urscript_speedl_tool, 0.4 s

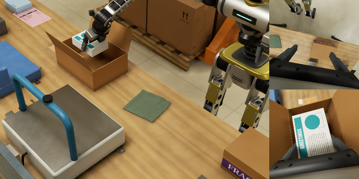R -202 1063 1531, -32 88 34, 72 0 69, 100. L 491 859 1091, 0 100 0, 69 0 -72, 110. Camera 1234, 0 66 75, 100 0 0

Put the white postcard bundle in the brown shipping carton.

speedl(in_tool([-0.060, -0.001, 0.114, 0.00, 0.00, 0.00]), a=5) # right
rq_move(48) # right
speedl(in_tool([0.000, 0.000, 0.000, 0.00, 0.00, 0.00]), a=5) # left
rq_move(0) # left
